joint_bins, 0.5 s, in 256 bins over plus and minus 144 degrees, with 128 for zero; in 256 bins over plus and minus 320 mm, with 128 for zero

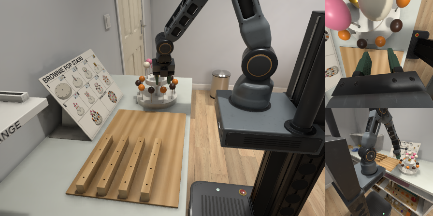R joints 12 17 127 -31 32 92, 424 -127 165, 8 -30 -95, -97 -23 -1, 42. Torso joints 593. Base. Camera 295 760 539, 13 -85 -50, -99 -14 -1

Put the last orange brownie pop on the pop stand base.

114 121 125 134 142 133 115 128 128 128 128
